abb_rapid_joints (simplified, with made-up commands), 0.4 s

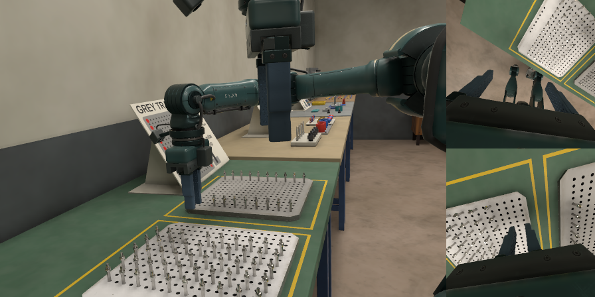R joints 85 32 -86 80 -94 91 -114, 539 -171 76, 0 0 -100, -32 -95 0, 20. L joints 112 37 -84 106 -68 103 -108, 397 126 268, 0 0 -100, 0 -100 0, 110. Torso joints 380. Base. Camera 436 520 319, 5 -98 -19, -100 -4 -7
T_ROB_R: MoveAbsJ [85.2,32.3,-86.3,80.0,-94.4,90.7,-113.9], v10, fine, tool0;
T_ROB_R: g_MoveTo 20.3;
T_ROB_L: MoveAbsJ [111.8,36.5,-84.4,105.6,-67.7,102.7,-107.5], v10, fine, tool0;
T_ROB_L: g_MoveTo 110.0;
Set_torso [379.5];
Set_base [0.0,0.0,0.0];

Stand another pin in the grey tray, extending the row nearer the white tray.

T_ROB_R: MoveAbsJ [84.8,22.1,-86.5,71.2,-95.2,89.6,-111.9], v200, fine, tool0;
